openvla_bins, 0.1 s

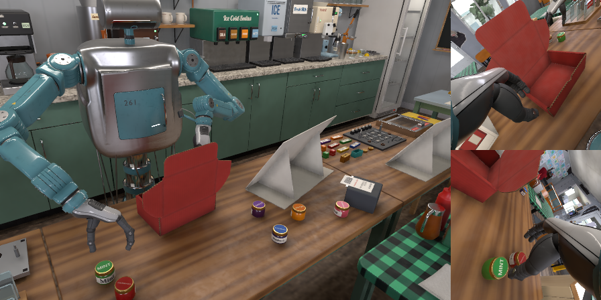R -301 251 821, 9 97 22, 99 -10 6, 78, tips 15 0 124, 21 93 126, 4 93 126. L -110 41 1191, -23 90 36, -32 -42 85, 40, tips 15 -19 124, 21 -75 125, 4 -75 125. Base. Camera 706, 4 -90 -44

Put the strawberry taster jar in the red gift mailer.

128 128 128 128 128 128 209 128 128 128 128 128 128 128 128 128 128 128 128 128 128 128 108 128 128 128 128 128 128 128 128 128 138 128 128
